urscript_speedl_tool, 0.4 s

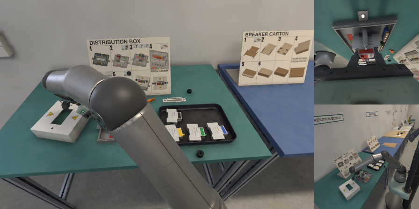R -201 467 422, 62 79 5, -8 0 100, 44. Base. Camera 547, 0 69 72, 100 0 0

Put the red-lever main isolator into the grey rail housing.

speedl(in_tool([0.008, 0.001, 0.009, 0.00, 0.00, 0.00]), a=5)
rq_move(174)
set_base([0.000, 0.000, 0.000])
